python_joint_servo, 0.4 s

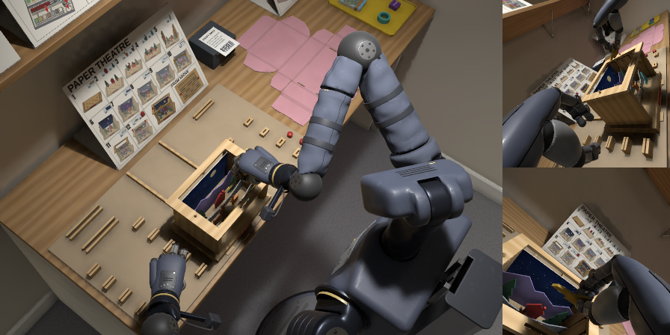R joints 125 14 -112 134 57 -91 121, 445 -28 1045, 36 -9 -93, 93 1 36, 0, tips 15 39 124, 24 55 125, 6 54 125, -10 42 57, -22 41 52. L joints 122 97 -124 130 119 -33 -38, 418 242 1013, 26 -36 -90, -53 72 -44, 31, tips 15 -23 124, 24 -70 125, 6 -69 125, -10 -40 66, -21 -39 60. Torso joints 662. Base. Camera 83 539 2194, 27 -45 -85, -80 -60 7
right.servo_j([2.178, 0.251, -1.948, 2.331, 1.000, -1.581, 2.110])
right.gripper.move(0.000)
right.move_thumb(0.015, 0.039, 0.124)
right.move_index(0.024, 0.055, 0.125)
right.move_middle(0.006, 0.054, 0.125)
right.move_ring(-0.010, 0.042, 0.057)
right.move_little(-0.022, 0.041, 0.052)
left.servo_j([2.133, 1.690, -2.172, 2.268, 2.076, -0.578, -0.660])
left.gripper.move(0.031)
left.move_thumb(0.015, -0.023, 0.124)
left.move_index(0.024, -0.070, 0.125)
left.move_middle(0.006, -0.069, 0.125)
left.move_ring(-0.010, -0.040, 0.066)
left.move_little(-0.021, -0.039, 0.060)
torso.move(0.662)
base.move(0.000, 0.000, 0.000)

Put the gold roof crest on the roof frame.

right.servo_j([2.171, 0.033, -1.939, 2.365, 1.040, -1.707, 2.327])
right.move_thumb(0.016, 0.047, 0.122)
right.move_index(0.023, 0.051, 0.124)
right.move_middle(0.006, 0.051, 0.124)
right.move_ring(-0.011, 0.042, 0.057)
right.move_little(-0.021, 0.040, 0.053)
left.servo_j([2.132, 1.687, -2.174, 2.270, 2.073, -0.574, -0.657])
left.gripper.move(0.032)
left.move_middle(0.006, -0.070, 0.125)
